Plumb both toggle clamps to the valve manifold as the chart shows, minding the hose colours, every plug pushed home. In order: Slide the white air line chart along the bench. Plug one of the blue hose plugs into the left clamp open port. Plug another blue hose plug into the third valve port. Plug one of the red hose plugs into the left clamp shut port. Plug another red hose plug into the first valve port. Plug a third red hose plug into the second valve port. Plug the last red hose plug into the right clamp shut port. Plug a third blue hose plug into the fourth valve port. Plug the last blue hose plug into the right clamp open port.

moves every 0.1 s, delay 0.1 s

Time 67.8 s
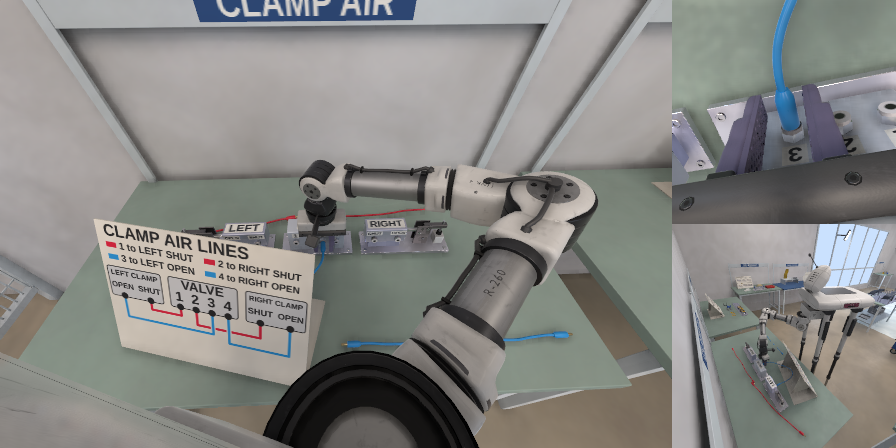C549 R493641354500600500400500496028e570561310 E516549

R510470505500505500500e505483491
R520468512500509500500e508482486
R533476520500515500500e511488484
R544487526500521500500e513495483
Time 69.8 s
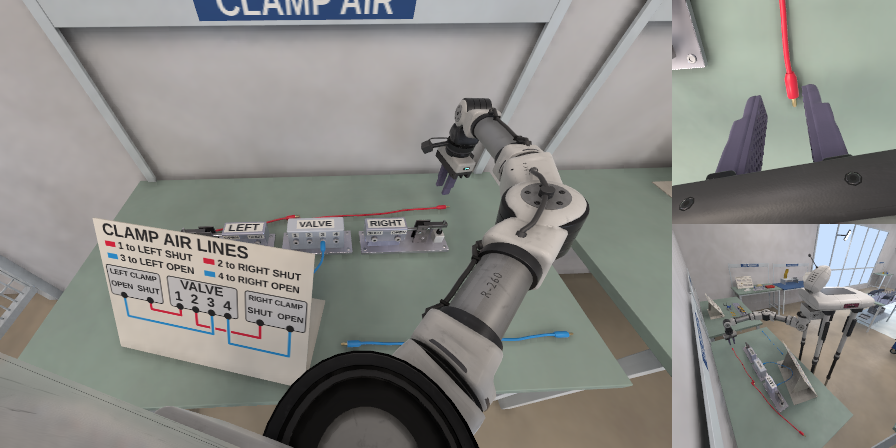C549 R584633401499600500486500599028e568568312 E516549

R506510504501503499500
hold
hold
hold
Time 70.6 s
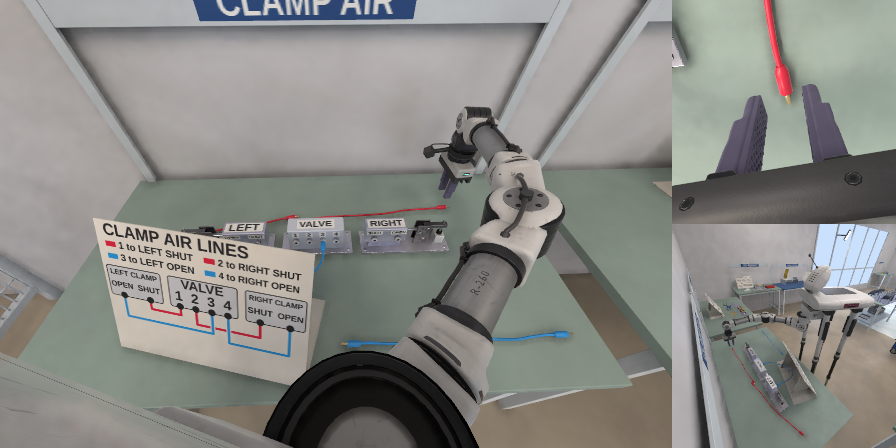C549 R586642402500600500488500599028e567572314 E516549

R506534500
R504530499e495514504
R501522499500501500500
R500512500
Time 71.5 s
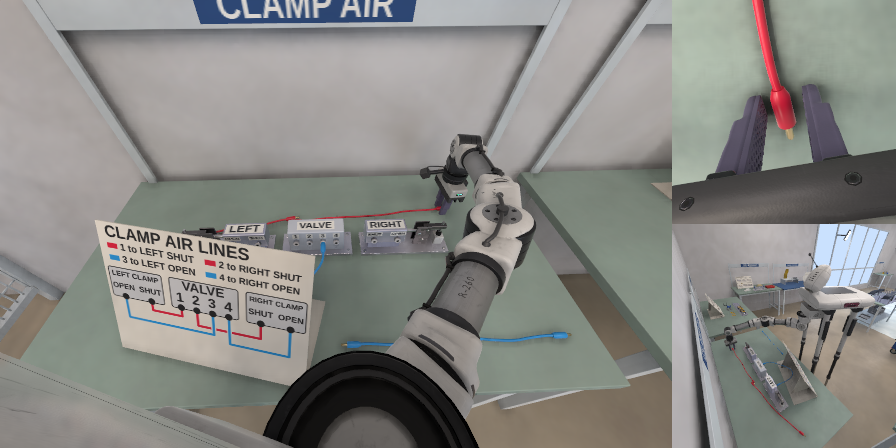C549 R588655402500600500489500599028e565581316 E516549

R500500500
hold
hold
hold
hold
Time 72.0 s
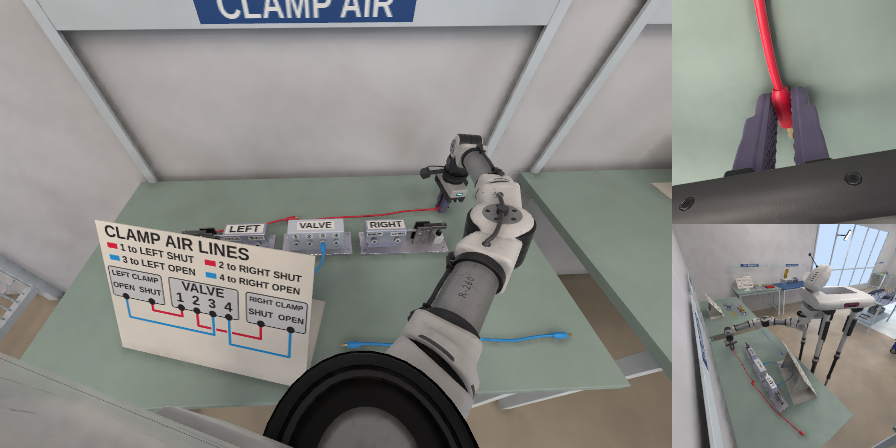C549 R588655402500600500489500599012e565581316 E516549

hold
R500490500
R500478500500499500500
R501464500501497499500
R500454499502495499500e510472492
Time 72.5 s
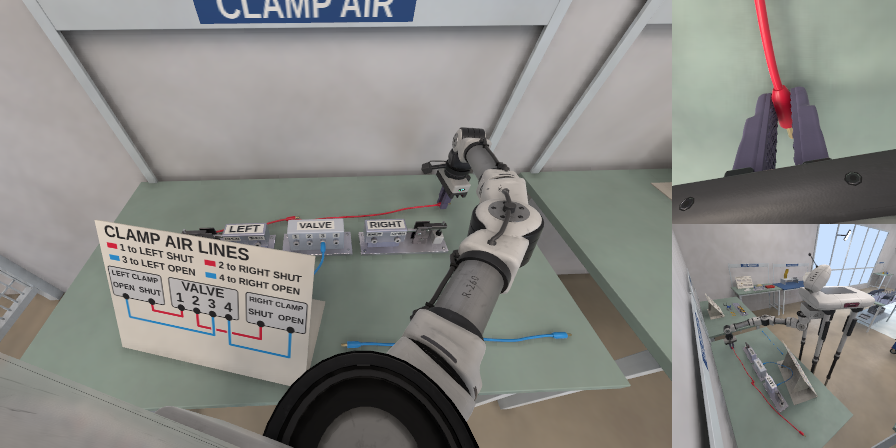C549 R588646402501600501487499599012e567576314 E516549

R501444499503492499500e510467489
R500438499503489499500e507466489
R500436500504488498500e505467489
R499439500504487498500e502470490
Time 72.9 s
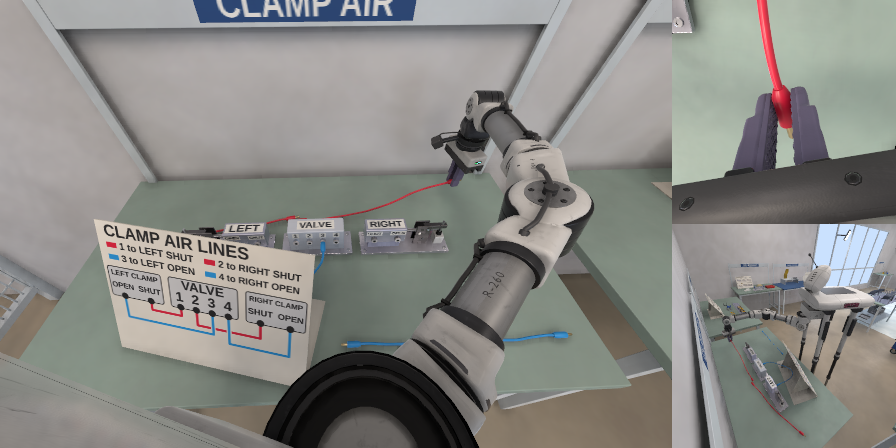C549 R588619402503600507472495596012e571561309 E516549

R500446500504488499500e500474492
R500454501504490499500
R500467501503493499500
R500478501502495500500
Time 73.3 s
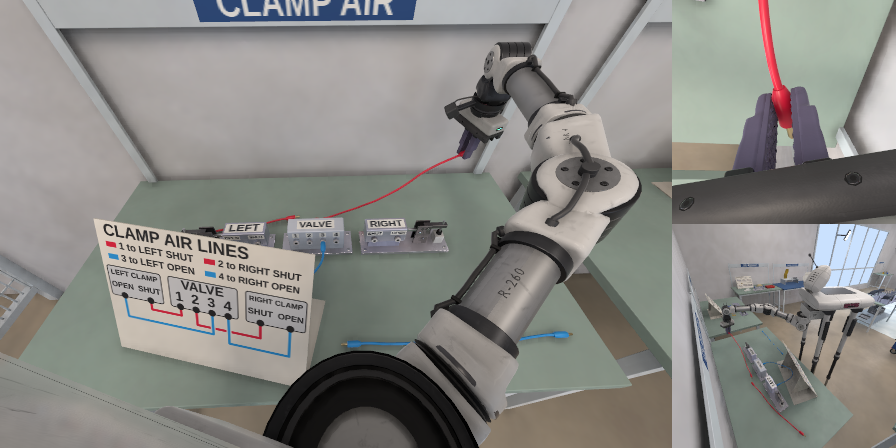C549 R588599402504599513458490590012e570551306 E516549

R501489501
hold
hold
hold
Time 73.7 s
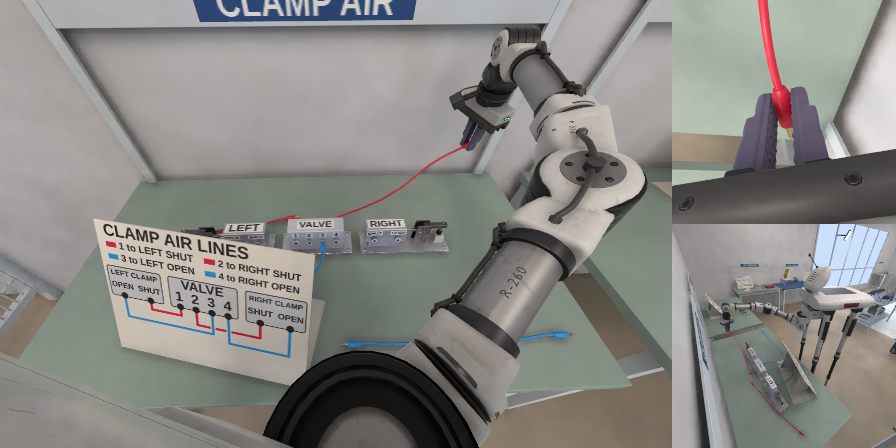C549 R588596402503599514456489589012e570550306 E516549

hold
R497493502499495497500
R495484504499490494500
R493475507499485492500
R491468510500481490500
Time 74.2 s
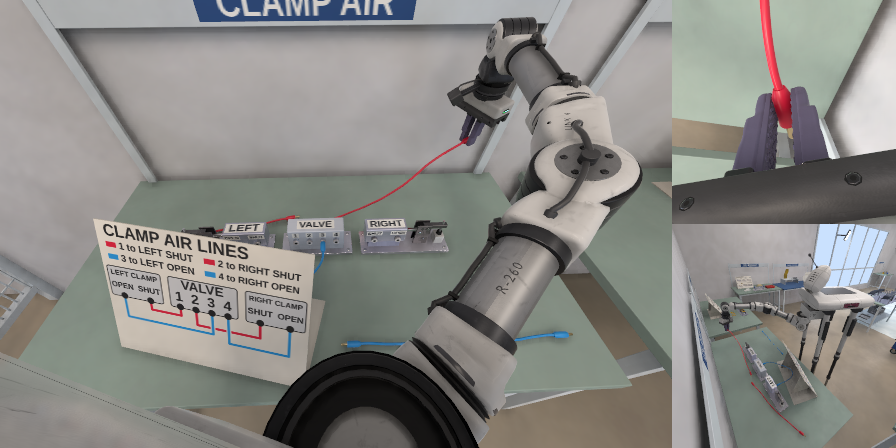C549 R586590404508599513443494582012e567547309 E516549

R489464512501479488500e483480506
R489462513502478488500e484479504
R489461513503478488500e488483502
R489461513504478488500e493489501
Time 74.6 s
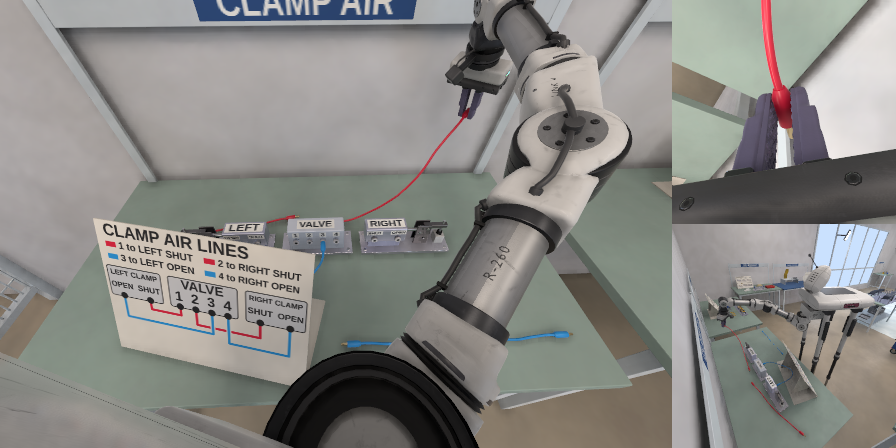C549 R581571410522595522417506556012e560539310 E516549

R488462513505478489500e497494499
R487462513506479490500e500496498
R486462512507479490500e502498497
R486463511508479491500e504500497
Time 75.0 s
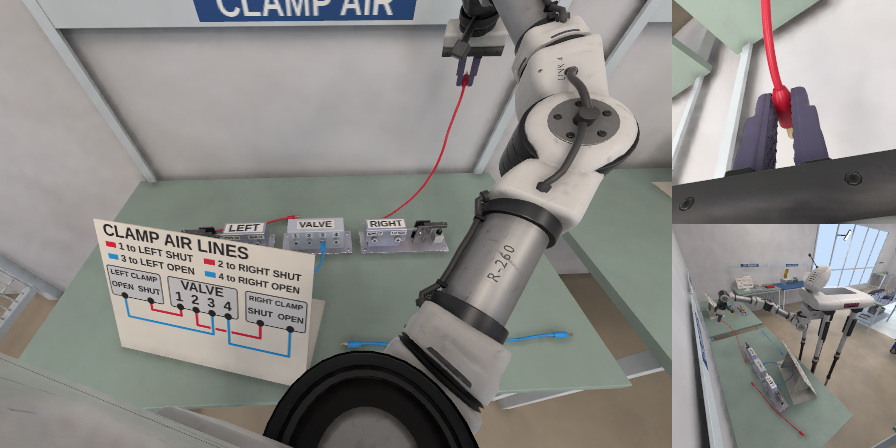C549 R575554416526588539405516527012e560537310 E516549

R486465507507479492500e507502496
R487467502506479492500e509500493
R487472495504478493500e511500489
R486475488502478493500e512503489
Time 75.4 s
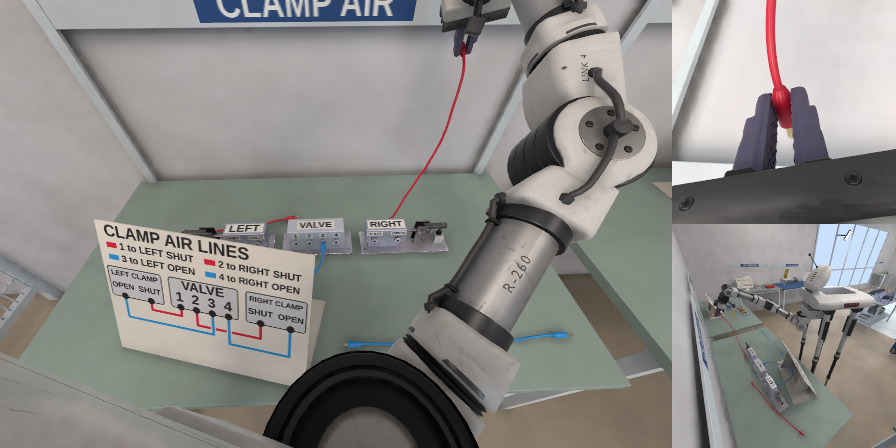C549 R570542416522583552403525501012e563538307 E516549

R487478478500479493500
R488482469499479492500
R489488459497479491500
R490494451495479490500e524500467
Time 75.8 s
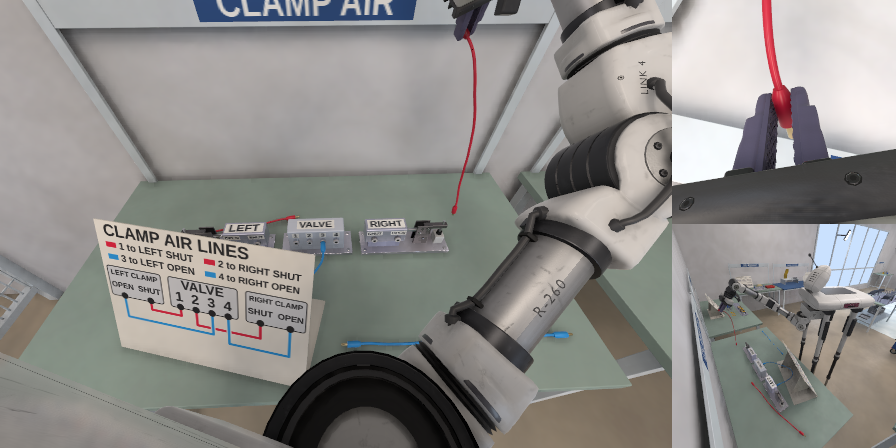C549 R564534403515581557412537470012e572538297 E516549

R491499446494480488500e524500463
R492502441493480486500e523501461
R492503440494480485500e521503461
R492503441495480485500e518501456
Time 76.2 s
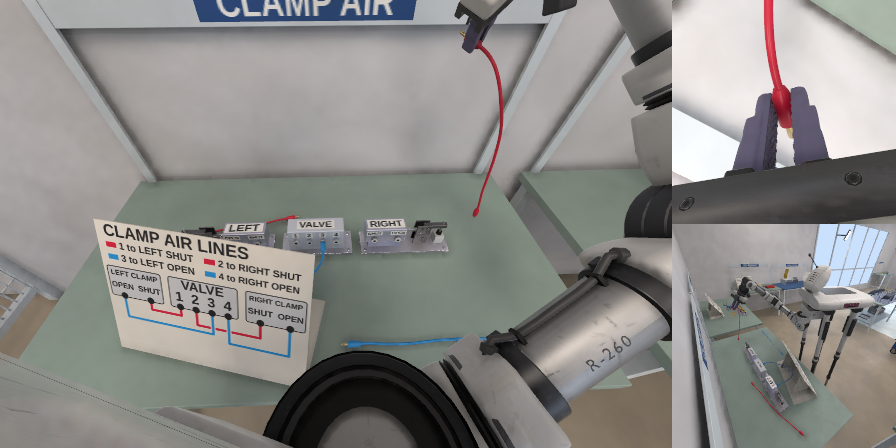C549 R560534375515582556439552441012e582539280 E516549

R489504441496480486500e516502455
R485507441496480487500e515507459
R478512444496482488500e512510467
R470516450495485491500e507508476
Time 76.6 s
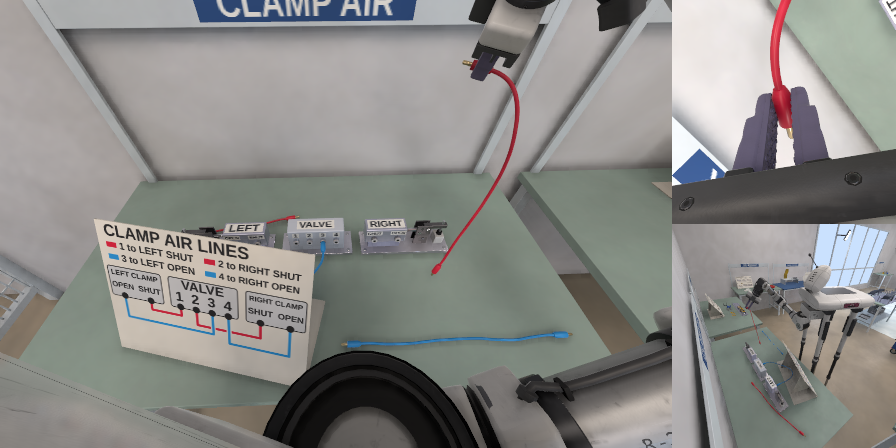C549 R553536353516581557466558426012e588542262 E516549

R461521459494489494500e502503489
R453525469493493497500e498496501
R449528479492497500500e494489512
R448530485491500502500e490484520
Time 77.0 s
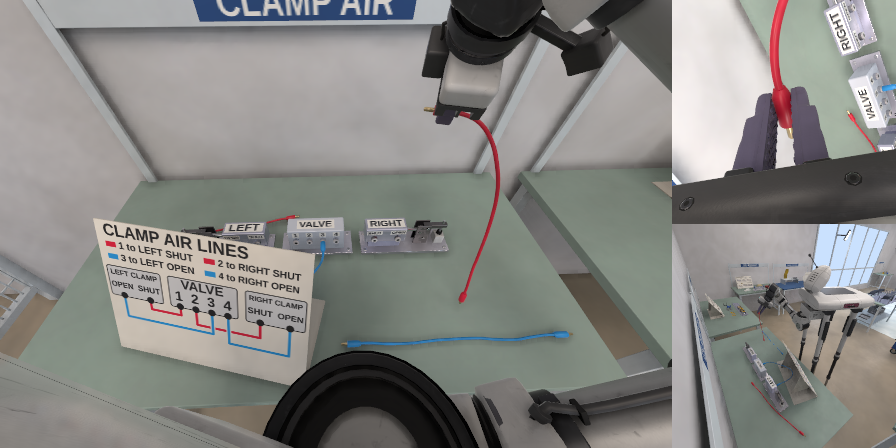C549 R534546339514584551478553418012e588541261 E516549

R449531489490502504500e488483524
R450531490490504505500e486485530
R449530492490504505500e483489537
R448529493491503505500e480488538
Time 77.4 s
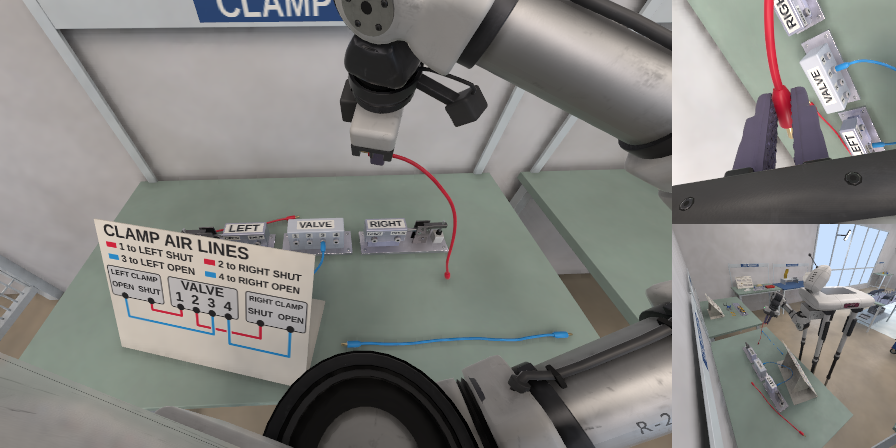C549 R509561335511592537471538412012e582534274 E516549

R449529495491504505500e478492541
R451530497490505505500e476502549
R453534499488505506500e475507549
R455537502487506507500e475519551
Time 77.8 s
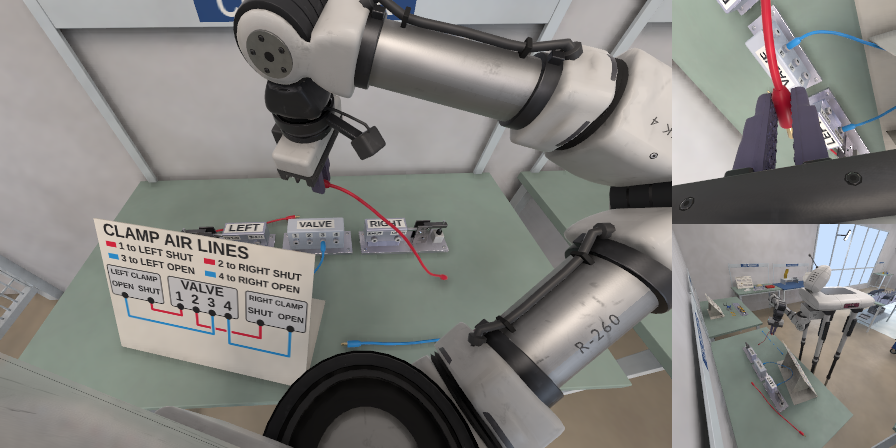C549 R490573334506597523463524410012e571533294 E516549

R459540503485508508500e477527548
R463544506483509509500e480529539
R471548512482511510500e486533530
R478550517481512511500e492540524
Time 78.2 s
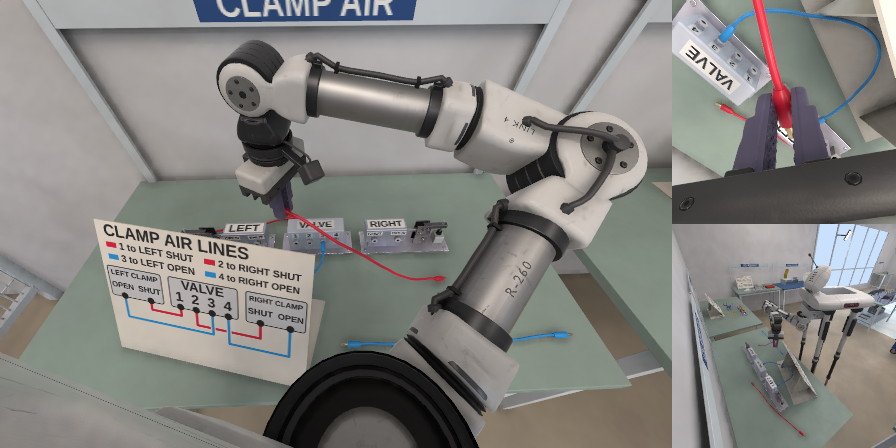C549 R473595338493600494448492415012e563546312 E516549

R482550520481513512500e496545519
R482549521482515512500e498548515
R479548517484518513500e498548511
R475546513487521512500e501544505
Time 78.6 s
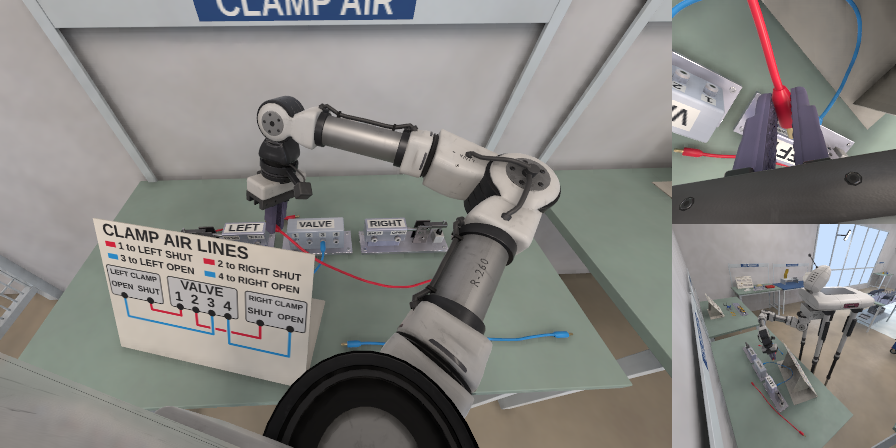C549 R465614345474593474436464433012e561566319 E516549

R471540507491523510500e501536502
R469534503495525509500
R471531500498527507500
R477529500499528505500e506511495
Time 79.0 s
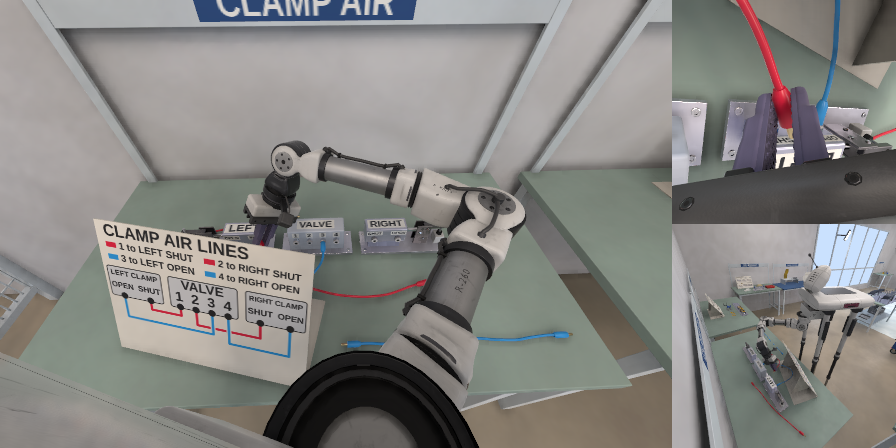C549 R452631346454586478422449464012e561579320 E516549

R484524501500526503500
R490520501500523501500
R495515501500519501500
R498510501501513501500
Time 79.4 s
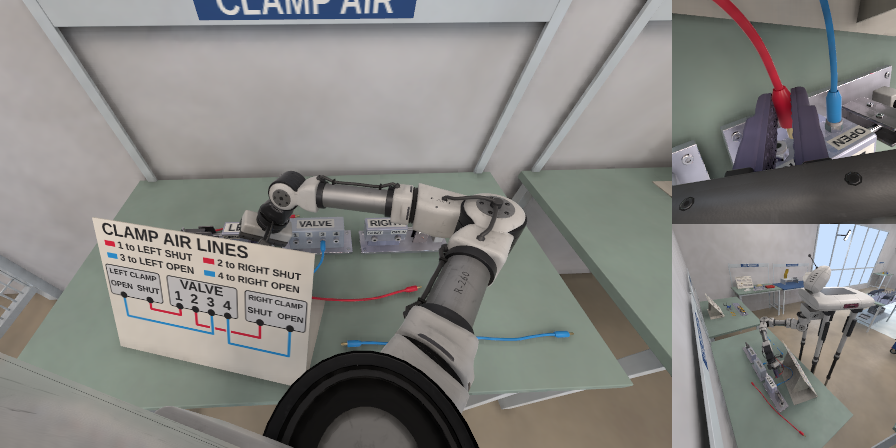C549 R447639346447585495416447492012e562579318 E516549

R500504501501507500500
hold
R500500500500500500500
hold
hold
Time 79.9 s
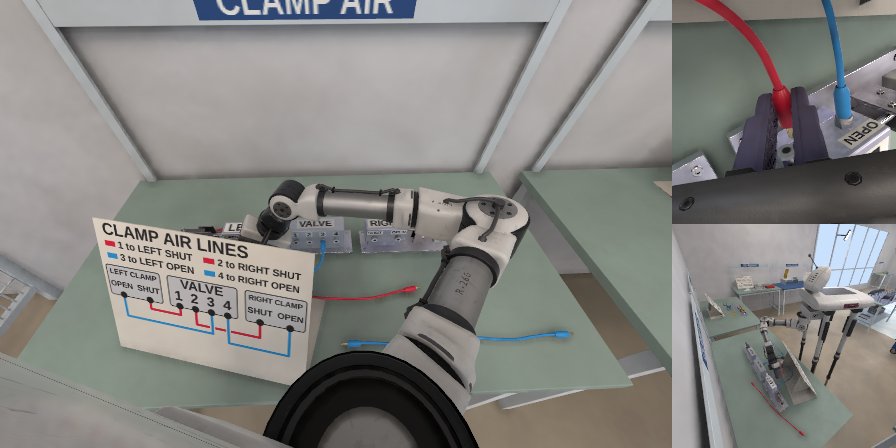C549 R446640346447585498415447497012e562579318 E516549

hold
hold
hold
R501500501
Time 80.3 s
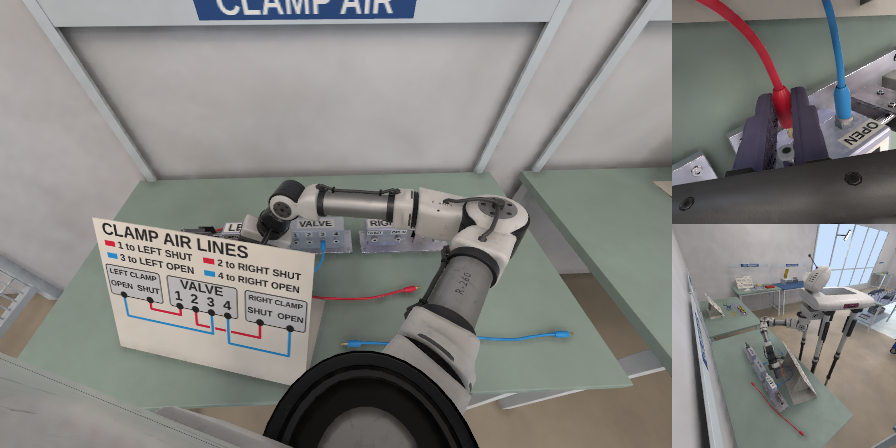C549 R446640346447585498415447497012e562579318 E516549

R504501502
R506502504
R504502505
R501500506
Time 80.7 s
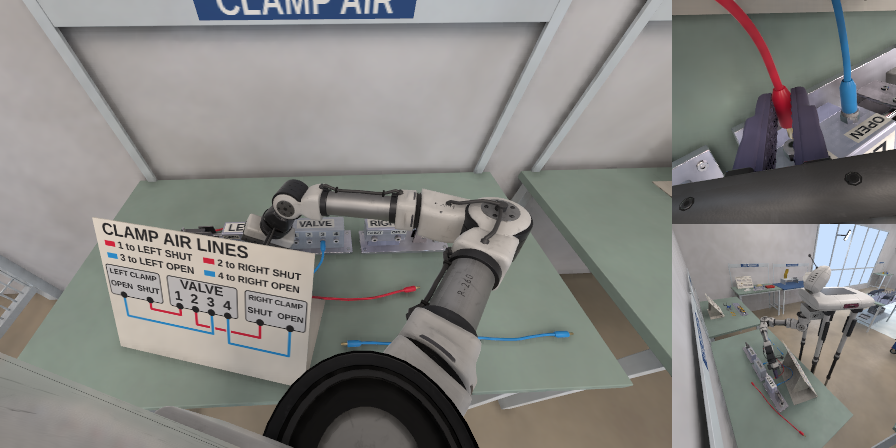C549 R448641348447585498415447497012e563580317 E516549

R500500507e497498502
R500500508e498497502
R500500508
R500500510
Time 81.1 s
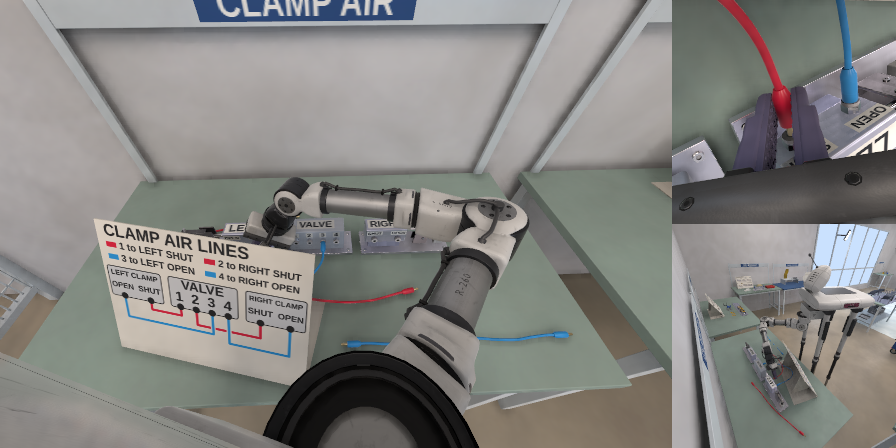C549 R448641350447585498415447497012e562580318 E516549

R499500513
R499500513
hold
hold
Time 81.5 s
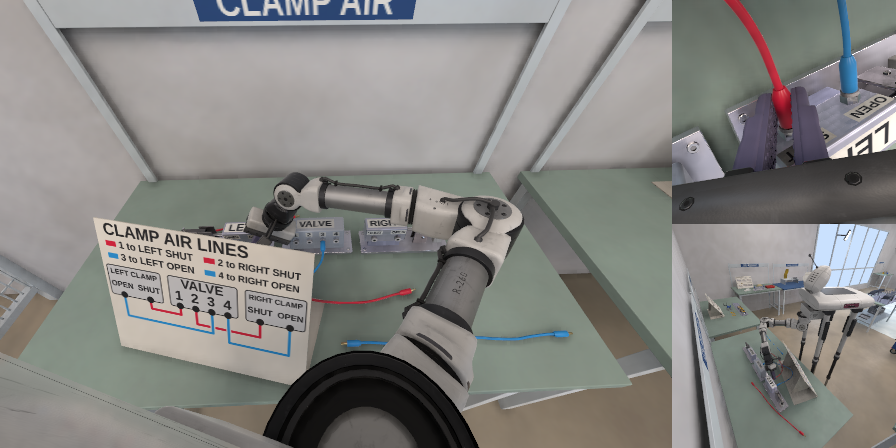C549 R448641353447585497415447497012e561581319 E516549

R500500502
R500500497
R500500496
hold
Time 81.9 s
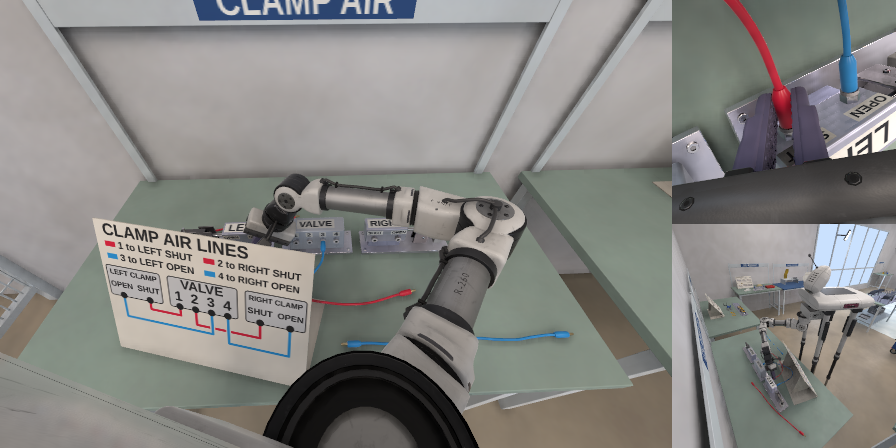C549 R448641352447585499415447497012e562580318 E516549

R500500496
hold
hold
hold
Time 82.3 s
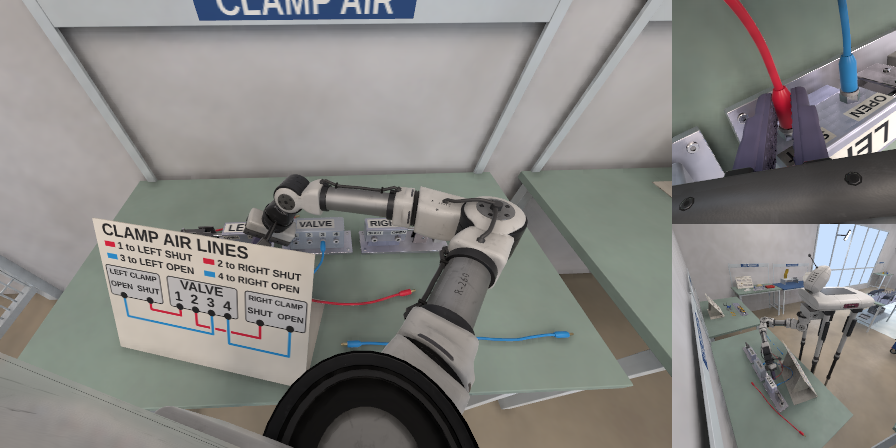C549 R448641352447585499415447497012e562580318 E516549

R500500496499499500516
hold
hold
hold
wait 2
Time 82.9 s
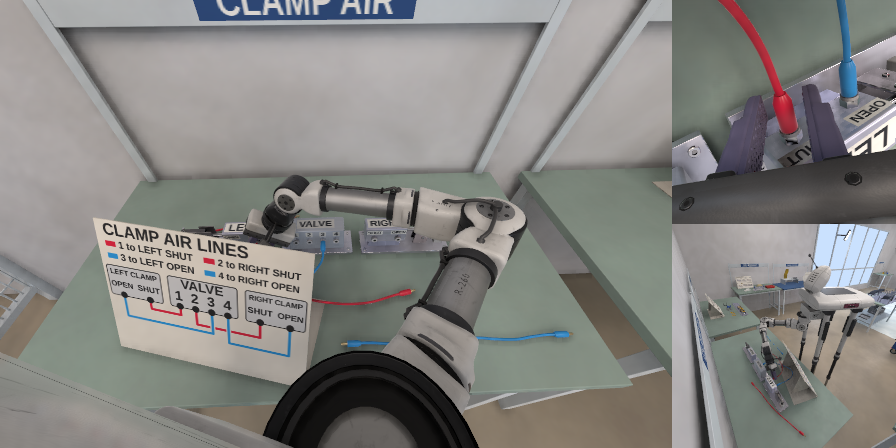C549 R448641351447585498415447497028e562581318 E516549

R501500500
hold
hold
hold
R505491500
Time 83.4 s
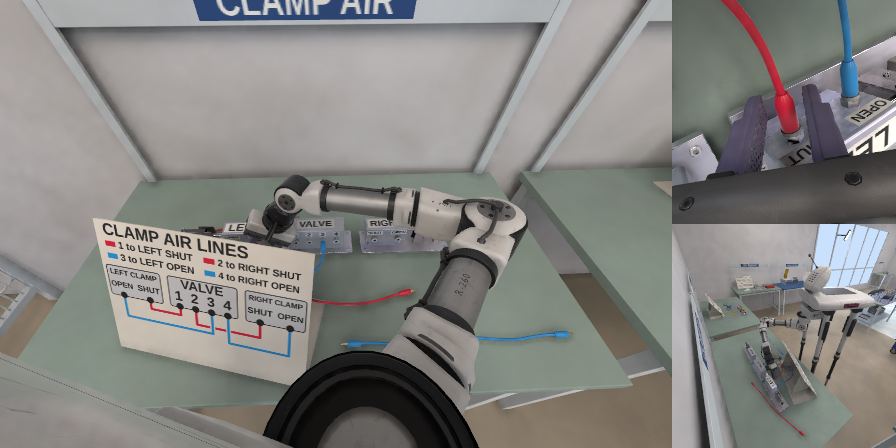C549 R448641351447585498415447497028e562581318 E516549

R512482501500501499500e510487493
R523478501500504498500e516482487
R535479501499507497500e523481479
R547487498499511496500e530481469
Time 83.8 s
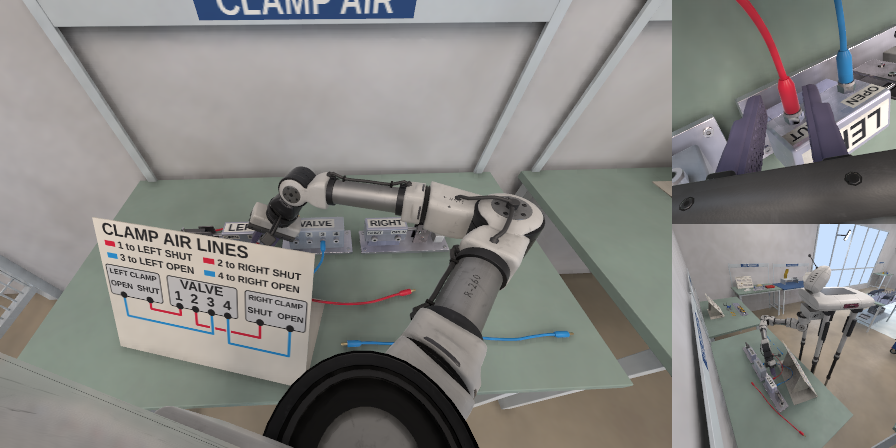C549 R456634352448586500414448500028e569574312 E516549

R556497496499516494500e531481463
R559502494497518493500e530482460
R559501493497519492500e526480460
R559502490496520491500e522479460
